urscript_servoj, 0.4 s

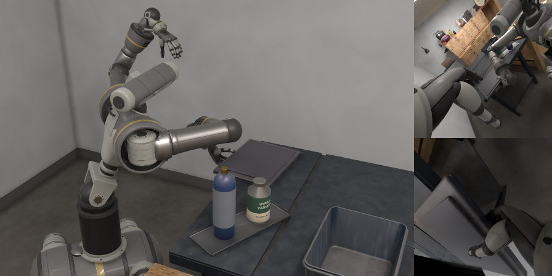R joints 120 -1 -114 105 -126 111 145, 605 0 17, 80 -60 0, 0 0 -100, 58, tips 13 4 105, 17 74 106, 4 75 105, -10 75 102, -23 76 91. L joints 127 85 -42 99 139 -104 -25, 444 362 378, 8 -19 -98, -36 91 -21, 81, tips 13 10 103, 18 -89 104, 3 -90 105, -11 -90 102, -24 -88 86. Torso joints 142. Camera -91 -1706 1049, 29 84 -45, 94 -33 -1
servoj([2.1029, -0.0155, -1.9860, 1.8403, -2.1905, 1.9310, 2.5227]) # right
rq_move(70) # right
set_thumb([0.013, 0.004, 0.105]) # right
set_index([0.017, 0.074, 0.106]) # right
set_middle([0.004, 0.075, 0.105]) # right
set_ring([-0.010, 0.075, 0.102]) # right
set_little([-0.023, 0.076, 0.091]) # right
servoj([2.2230, 1.4773, -0.7249, 1.7211, 2.4206, -1.8199, -0.4378]) # left
rq_move(0) # left
set_thumb([0.013, 0.010, 0.103]) # left
set_index([0.018, -0.089, 0.104]) # left
set_middle([0.003, -0.090, 0.105]) # left
set_ring([-0.011, -0.090, 0.102]) # left
set_little([-0.024, -0.088, 0.086]) # left
set_torso([0.142])

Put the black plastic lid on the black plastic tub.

servoj([2.1158, -0.0101, -1.9987, 1.8399, -2.1837, 1.9123, 2.5228]) # right
rq_move(76) # right
set_thumb([0.013, 0.006, 0.105]) # right
set_index([0.017, 0.073, 0.106]) # right
set_middle([0.004, 0.072, 0.105]) # right
set_ring([-0.010, 0.072, 0.102]) # right
set_little([-0.023, 0.073, 0.091]) # right
